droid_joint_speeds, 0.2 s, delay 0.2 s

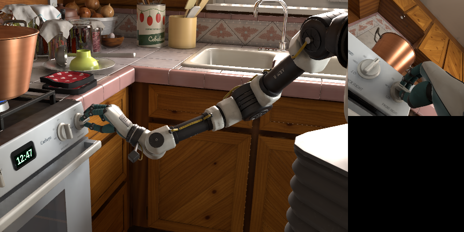R joints -4 48 75 86 53 -43, 443 -693 871, 69 -70 -20, 20 -8 98, 5, tips 15 38 124, 24 58 125, 7 57 125, -10 43 56, -22 42 51. Torso joints 291. Camera 817 499 1303, -47 -82 -32, -87 49 3

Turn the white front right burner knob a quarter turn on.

[-0.06, 0.02, 0.06, 0.05, 0.03, -0.03, 1.00, -0.005, -0.063, 0.024, 0.004, 0.033, 0.014, 0.003, 0.028, 0.012, 0.000, 0.000, 0.000, 0.000, 0.000, 0.000, 0.000]
